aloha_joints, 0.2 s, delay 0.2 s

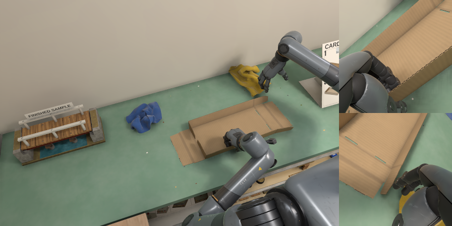R joints 52 49 -33 78 78 -96 -53, 627 -289 96, -6 -36 -93, 12 92 -37, 88, tips 17 -6 124, 28 99 125, 6 99 125, -17 99 121. L joints 18 30 -58 128 -5 -93 65, 443 25 22, 5 0 -100, -100 5 -5, 12, tips 17 -31 124, 24 -58 125, 6 -61 125, -14 -61 121. Torso joints 656. Camera -50 464 1027, 60 -19 -77, -38 -92 -7
[0.320, 0.520, -1.010, 2.232, -0.083, -1.615, 1.127, 0.13, 0.017, -0.031, 0.124, 0.024, -0.058, 0.125, 0.006, -0.061, 0.125, -0.014, -0.061, 0.121, 0.908, 0.850, -0.577, 1.359, 1.367, -1.670, -0.928, 0.92, 0.017, -0.006, 0.124, 0.028, 0.099, 0.125, 0.006, 0.099, 0.125, -0.017, 0.099, 0.121, 0.656]

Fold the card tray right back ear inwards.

[0.320, 0.519, -1.010, 2.231, -0.084, -1.614, 1.127, 0.00, 0.017, -0.039, 0.124, 0.023, -0.051, 0.125, 0.006, -0.052, 0.125, -0.014, -0.053, 0.121, 0.908, 0.850, -0.577, 1.359, 1.367, -1.670, -0.929, 0.92, 0.017, -0.005, 0.124, 0.028, 0.099, 0.125, 0.006, 0.099, 0.124, -0.017, 0.099, 0.121, 0.656]
